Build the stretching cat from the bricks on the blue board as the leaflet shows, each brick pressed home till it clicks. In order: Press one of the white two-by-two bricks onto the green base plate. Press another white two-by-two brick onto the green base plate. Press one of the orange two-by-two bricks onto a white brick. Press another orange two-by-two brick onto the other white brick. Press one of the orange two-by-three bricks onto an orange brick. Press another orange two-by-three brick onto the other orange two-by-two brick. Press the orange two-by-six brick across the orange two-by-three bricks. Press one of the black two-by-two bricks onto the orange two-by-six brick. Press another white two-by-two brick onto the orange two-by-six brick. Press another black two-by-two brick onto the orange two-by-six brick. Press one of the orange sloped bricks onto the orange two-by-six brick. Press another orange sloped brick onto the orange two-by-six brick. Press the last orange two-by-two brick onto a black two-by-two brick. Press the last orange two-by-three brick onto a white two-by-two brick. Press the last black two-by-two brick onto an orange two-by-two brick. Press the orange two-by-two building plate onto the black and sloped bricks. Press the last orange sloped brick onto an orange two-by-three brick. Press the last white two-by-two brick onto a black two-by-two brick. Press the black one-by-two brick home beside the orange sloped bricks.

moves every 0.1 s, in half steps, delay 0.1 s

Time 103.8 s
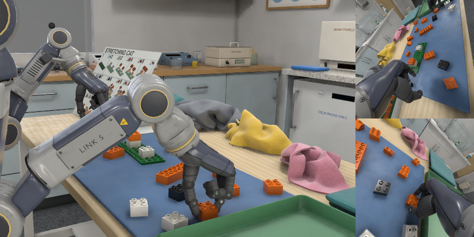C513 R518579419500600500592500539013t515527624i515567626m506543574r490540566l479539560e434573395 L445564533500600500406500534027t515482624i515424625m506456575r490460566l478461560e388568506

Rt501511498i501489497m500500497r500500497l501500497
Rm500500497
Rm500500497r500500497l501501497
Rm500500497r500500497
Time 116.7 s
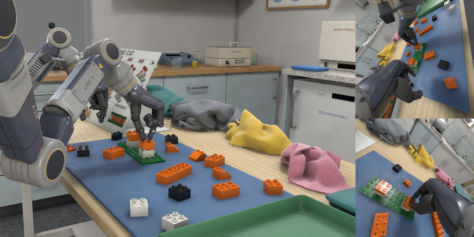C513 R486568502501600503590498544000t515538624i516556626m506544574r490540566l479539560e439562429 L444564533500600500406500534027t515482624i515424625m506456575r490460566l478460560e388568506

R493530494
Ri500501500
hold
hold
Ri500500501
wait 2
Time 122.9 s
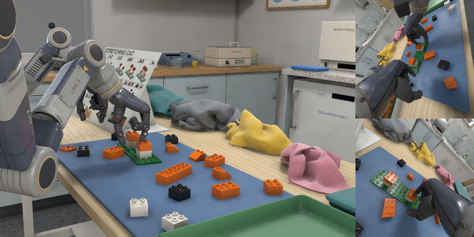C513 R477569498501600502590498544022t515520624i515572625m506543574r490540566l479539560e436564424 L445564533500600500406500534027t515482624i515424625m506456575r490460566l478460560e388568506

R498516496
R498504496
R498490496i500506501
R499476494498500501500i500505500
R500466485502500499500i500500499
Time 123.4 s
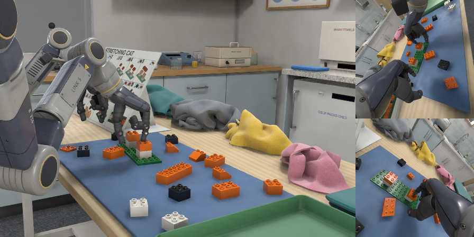C513 R477568497500600500590500544025t515520624i515577626m506544574r490540566l479539560e436564425 L445564533500600500406500534027t515482624i515424625m506456575r490460566l478460560e388568506

R502472460504504498500i500497499 L498498496500500500500
R506484436502508499500t500501500i500498500 L498498496
R512496424500510500500t500506499i500495499m500500499r500500499l500500498
R514502419498510501500t500499500i500498500m500500501r499500500l500499500
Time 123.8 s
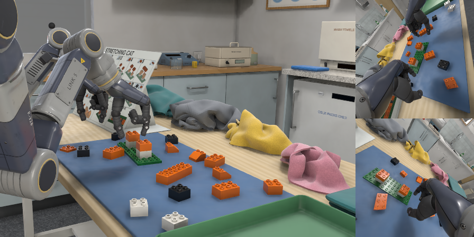C513 R478563487501600502591499541024t515521624i515576625m506544574r490540566l479539560e437565423 L445564533500600500406500534027t515482624i515424625m506456575r490460566l478460560e388568507

R513502415498510501500m500500501
R511500412500510500500i500501500r500500501l500500501 L500500496
R512500409500510500500t500498500i500501500 L509500485500504500500
R512500409498510501500 L520500471500508500500
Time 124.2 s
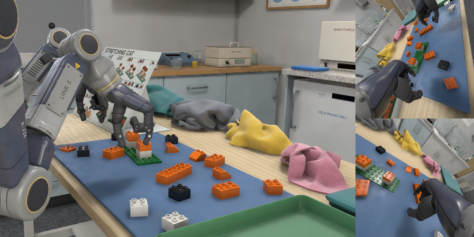C513 R481563469501600502594499533024t515520624i515574625m506543575r490540566l478539560e436569412 L445564532500600500406500535027t515482624i515424625m506456575r490460566l478460560e388568506

R510502410498510501500i500501500 L531502456500512500500
R511504412498510501500t501499500i500501500 L536504444500516500500
R511500412498510501500 L543504435500520500500
R509496413498510501500t500498500i500501500 L548506430500522500500i500501500
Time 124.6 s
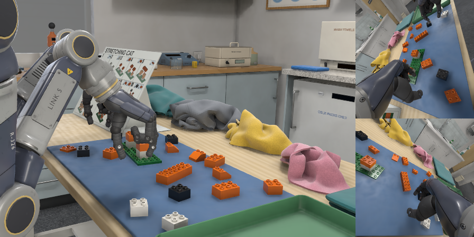C513 R483564451500600501596499527025t515519624i515575625m506544575r490540566l478539560e434572400 L451564524500600500410500543027t515482624i515424625m506456575r490460566l478460560e390568505

R510498414500510500500t500499500 L549506432500524500500
R508502420500510500500 L545506438499522498500
R506502431498508501500 L533514450499516498500t500499500
R508500444498506501500 L520524467
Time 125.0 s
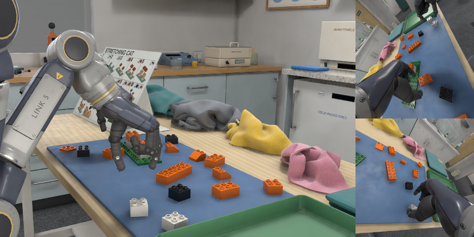C513 R486564431500600501598500519027t515518624i515576625m506544575r490540566l478539560e431573388 L463566508499600500419500559027t515483624i515425625m506456575r490460566l478460560e394567505

R505500458500504500500 L509526485499502498500
R503502468500504500500 L501524497
R501504482 L498520501
R499506494 L500512500
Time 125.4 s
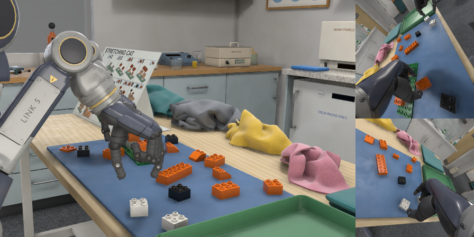C513 R487564422500600500599500516027t515518624i515576625m506544575r490540566l478539560e428572382 L465572505500600499420500561026t515482624i515425625m506456575r490460566l478460560e393569502

R499506498
hold
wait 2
L497500499
hold
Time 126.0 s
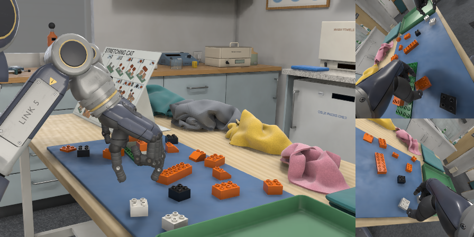C513 R487565422500600500599500515027t515518624i515576625m506544575r490540566l478539560e427572380 L465573505500600499420500561026t515482624i515425625m506456575r490460566l478460560e392569501

hold
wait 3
R498500501
hold
hold
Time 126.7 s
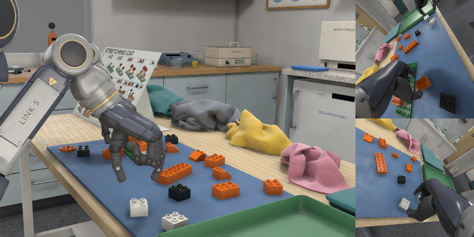C513 R487565422500600500599500515027t515518624i515576625m506544575r490540566l478539560e427572380 L465573505500600499420500561026t515482624i515425625m506456575r490460566l478460560e392569501

hold
L497502499
L497506499
L497512499502500499500
L498518501
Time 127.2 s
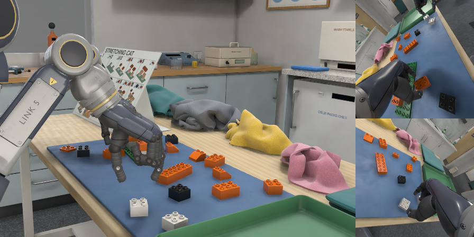C513 R487565422500600500599500515027t515518624i515576625m506544575r490540566l478539560e427572381 L465574505500600500420500561026t515482624i515425625m506456575r490460566l478460560e391569500

L498518501
L497516499
L496512500
L496508500
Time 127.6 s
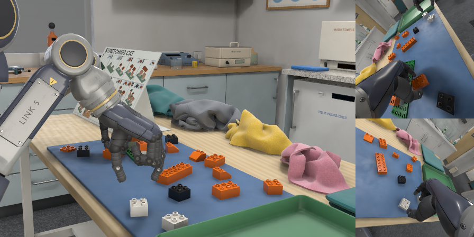C513 R487565422500600500599500515027t515518624i515576625m506544575r490540566l478539560e427572381 L465578505500600500420500561026t515482624i515425625m506456575r490460566l478460560e390570498

hold
hold
L500498500t500496500i499504500
Lt500488500i500512500
Lt500488500i500512500
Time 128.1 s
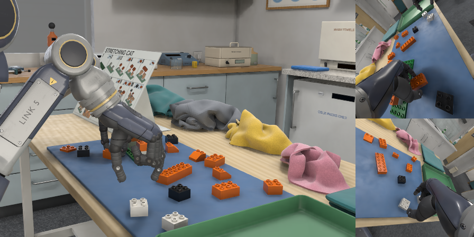C513 R487565422500600500599500515027t515518624i515576625m506544575r490540566l478539560e427572381 L465579506500600500420500561025t515481624i515426625m506456575r490460566l478460560e389570498

Lt500489500i501512500
Lt501498499i501504499m500500499
Lt501494498i501508497m500500497r500500497l500500498
Lt501492497i501509496l501500497
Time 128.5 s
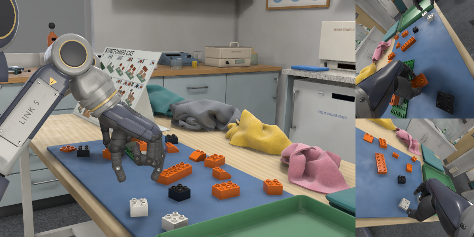C513 R487565422500600500599500515027t515518624i515576625m506544575r490540566l478539560e427572380 L465579506500600500420500561016t515475625i515432627m506456575r490460566l478460560e389570498

Lt501488497i501510497m500500497r500500497
Li501510498m500500497r500500497l501499498
Lm500500497r500500497l500500498
hold
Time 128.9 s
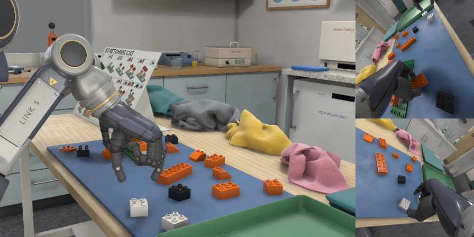C513 R487565422500600500599500515027t515518624i515576625m506544575r490540566l478539560e427572381 L465579506500600500420500561015t515475624i515433625m507456571r490460562l479460557e389570498

L499496498m500500497r500500497l500500498
L497484499
L498468501m500500497r500499497l500499498
L501450502
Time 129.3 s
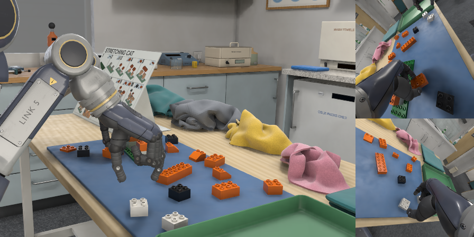C513 R487565422500600500599500515027t515518624i515576625m506544575r490540566l478539560e427572381 L465578506500600500420500560015t515475624i515433626m507456567r490460559l479460554e390570498

L502436504m500500497l500499498
L504446509500490500500t500490498r499499499
L506466513500480500500
L506480513501472502500m500499499r500499499l500499499
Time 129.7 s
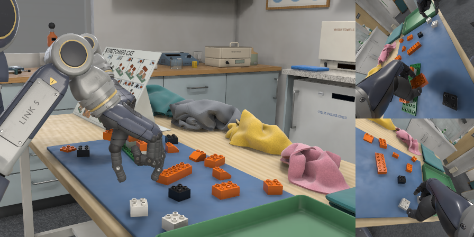C513 R487565422500600500599500515027t515518624i515576625m506544575r490540566l478539560e427572380 L465566507500600500419500558015t515475624i515433626m507456564r490459557l479459552e395567505

L508488512501468502500
L510492513500468500500
L511496515500468500500
L509498516500468500500
